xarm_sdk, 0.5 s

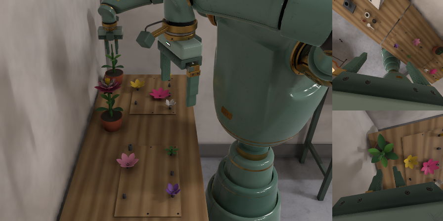R 323 -702 192, -3 -5 -100, -92 40 1, 30. L 436 180 488, 0 0 -100, 0 -100 0, 110. Base. Camera 736 739 858, -36 -74 -56, -90 43 1
right.set_servo_cartesian([323.1, -701.6, 192.4, 179.7, -3.4, -113.7])
right.set_gripper_position(230)
left.set_servo_cartesian([435.9, 179.9, 487.6, -180.0, -0.1, 0.1])
left.set_gripper_position(850)
base.move(0.0, 0.0, 0.0)

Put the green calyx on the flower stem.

right.set_servo_cartesian([320.8, -576.2, 182.4, 179.2, -2.6, -95.6])
right.set_gripper_position(276)
left.set_servo_cartesian([436.3, 180.1, 487.4, -180.0, -0.2, 0.1])
base.move(0.1, 0.0, 0.0)
